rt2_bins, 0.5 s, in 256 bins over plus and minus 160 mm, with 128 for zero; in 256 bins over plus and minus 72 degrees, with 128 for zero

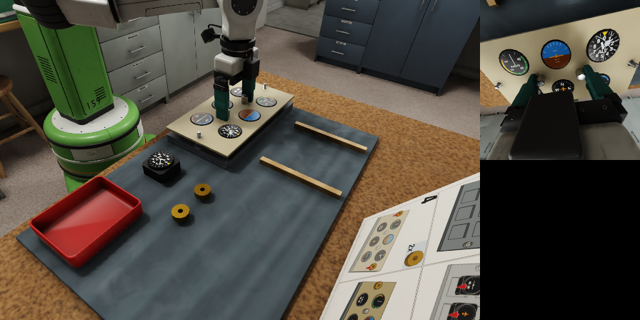R 739 -147 62, 0 0 -100, -6 -100 0, 91. Camera 1037 -670 421, -35 66 -66, 87 50 4

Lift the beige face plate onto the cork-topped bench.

0 128 128 131 128 128 128 34
